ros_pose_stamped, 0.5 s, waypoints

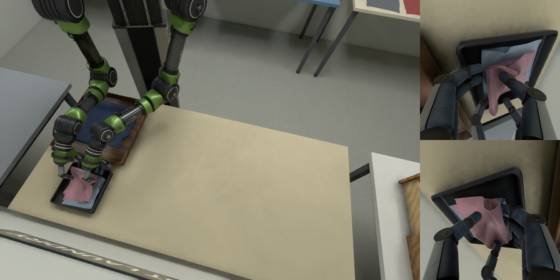R 523 -333 50, 35 0 -94, -79 54 -29, 28, tips 0 -24 145, 12 22 146, -12 22 146. L 540 -246 50, 23 -26 -94, 82 -46 33, 28, tips 0 24 145, 12 -22 146, -12 -21 147. Base. Camera 911 208 1016, -46 8 -88, 10 99 3
right_pose: {position: {x: 0.5234, y: -0.3333, z: 0.0504}, orientation: {x: -0.470, y: 0.865, z: -0.084, w: 0.154}}
right_gripper: {position: 0.0282}
right_thumb: {thumb_x: 0.0000, thumb_y: -0.0237, thumb_z: 0.1453}
right_index: {index_x: 0.0115, index_y: 0.0217, index_z: 0.1460}
right_middle: {middle_x: -0.0115, middle_y: 0.0215, middle_z: 0.1463}
left_pose: {position: {x: 0.5404, y: -0.2456, z: 0.0499}, orientation: {x: 0.853, y: 0.491, z: 0.037, w: 0.174}}
left_gripper: {position: 0.0280}
left_thumb: {thumb_x: 0.0000, thumb_y: 0.0237, thumb_z: 0.1452}
left_index: {index_x: 0.0115, index_y: -0.0217, index_z: 0.1463}
left_middle: {middle_x: -0.0115, middle_y: -0.0212, middle_z: 0.1465}
base: {forward: 0.0000, left: 0.0000, turn_left: 0.000}

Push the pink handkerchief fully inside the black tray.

right_pose: {position: {x: 0.5063, y: -0.3276, z: 0.0607}, orientation: {x: -0.470, y: 0.871, z: -0.054, w: 0.132}}
right_gripper: {position: 0.0302}
right_thumb: {thumb_x: 0.0000, thumb_y: -0.0248, thumb_z: 0.1453}
right_index: {index_x: 0.0115, index_y: 0.0231, index_z: 0.1461}
right_middle: {middle_x: -0.0115, middle_y: 0.0225, middle_z: 0.1468}
left_pose: {position: {x: 0.5340, y: -0.2414, z: 0.0642}, orientation: {x: 0.855, y: 0.495, z: 0.019, w: 0.152}}
left_gripper: {position: 0.0303}
left_thumb: {thumb_x: 0.0000, thumb_y: 0.0243, thumb_z: 0.1457}
left_index: {index_x: 0.0115, index_y: -0.0239, index_z: 0.1464}
left_middle: {middle_x: -0.0115, middle_y: -0.0224, middle_z: 0.1467}
base: {forward: 0.0000, left: -0.0001, turn_left: 0.000}
